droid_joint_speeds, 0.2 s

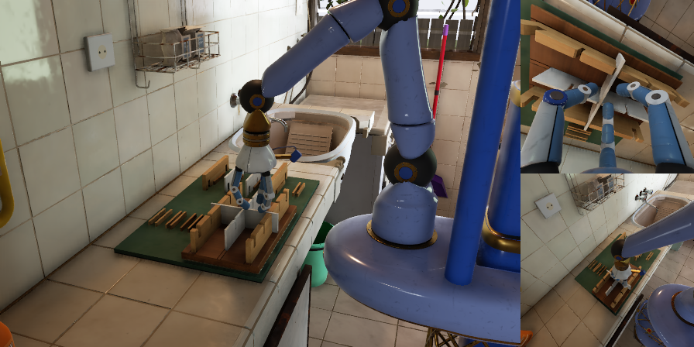R joints 6 6 24 125 -5 49 -64, 388 96 101, 2 -1 -100, 9 100 -1, 29, tips 0 -24 147, 20 12 146, -18 12 146. Torso joints 523. Base. Camera 46 1035 592, 31 -87 -38, -94 -33 0

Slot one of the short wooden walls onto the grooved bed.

[0.11, -0.12, -0.14, -0.05, 0.07, 0.16, 0.37, 0.74, 0.000, 0.000, 0.000, 0.000, 0.000, 0.000, 0.000, 0.000, 0.000, 0.000, 0.000, 0.000, 0.00]
